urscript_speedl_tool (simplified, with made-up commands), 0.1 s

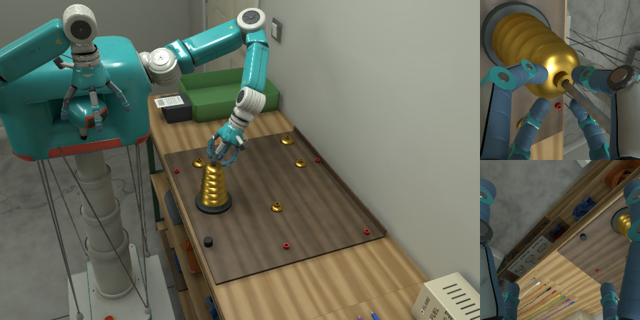R -329 545 916, 0 100 0, 94 0 34, 126, tips 0 -73 123, 72 0 123, 0 72 123, -72 0 123. L -42 811 1097, -45 88 -17, -33 -34 -88, 33, tips 0 23 123, 23 0 123, 0 -23 123, -23 0 123. Base. Camera 998, 2 60 80, 100 -3 0

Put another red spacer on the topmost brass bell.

right: speedl(in_tool([0.000, 0.000, 0.000, 0.00, 0.00, 0.00]), a=5)
right: rq_move(0)
right: set_thumb([0.000, 0.000, 0.000])
right: set_index([0.000, 0.000, 0.000])
right: set_middle([0.000, 0.000, 0.000])
right: set_ring([0.000, 0.000, 0.000])
left: speedl(in_tool([0.091, -0.052, -0.105, 0.06, 0.05, -0.01]), a=5)
left: rq_move(184)
left: set_thumb([0.000, 0.000, 0.000])
left: set_index([0.000, 0.000, 0.000])
left: set_middle([0.000, 0.000, 0.000])
left: set_ring([0.000, 0.000, 0.000])
set_base([0.000, 0.000, 0.00])
